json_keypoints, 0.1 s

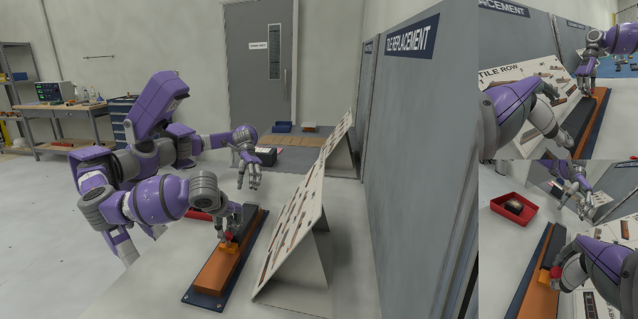R 598 -57 84, 0 1 -100, -19 98 1, 26, tips 15 26 125, 24 67 125, 6 67 125, -10 40 66. L 514 136 138, 20 -50 -85, -88 29 -38, 86, tips 15 4 124, 24 -97 126, 7 -97 125, -10 -40 66. Base. Camera 1081 -535 561, -62 70 -35, 76 65 -5
{"right": {"points": [598.0, -58.5, 203.5, 602.4, -79.9, 83.4, 593.7, -35.1, 83.7], "thumb": [15.1, 26.1, 124.7], "index": [24.0, 66.8, 125.2], "middle": [6.3, 66.7, 125.3], "ring": [-9.9, 40.3, 65.9]}, "left": {"points": [490.4, 195.6, 239.1, 467.3, 151.6, 117.6, 560.7, 120.6, 157.5], "thumb": [14.6, 3.9, 124.5], "index": [23.7, -97.1, 125.8], "middle": [6.7, -97.4, 125.4], "ring": [-9.8, -40.4, 65.7]}, "base": [0.0, 0.0, 0.000]}

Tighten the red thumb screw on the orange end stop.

{"right": {"points": [598.5, -57.6, 202.9, 597.2, -71.5, 83.0, 599.1, -44.5, 82.9], "thumb": [18.5, 61.2, 109.1], "index": [21.5, 50.8, 119.7], "middle": [5.3, 51.4, 118.3], "ring": [-9.9, 40.3, 63.4]}, "left": {"points": [490.3, 195.6, 239.2, 467.2, 151.5, 117.8, 560.6, 120.6, 157.7], "thumb": [14.7, 3.8, 124.5], "index": [23.7, -97.0, 125.9], "middle": [6.7, -97.6, 125.4], "ring": [-9.8, -40.5, 65.2]}, "base": [-0.1, 0.1, 0.000]}
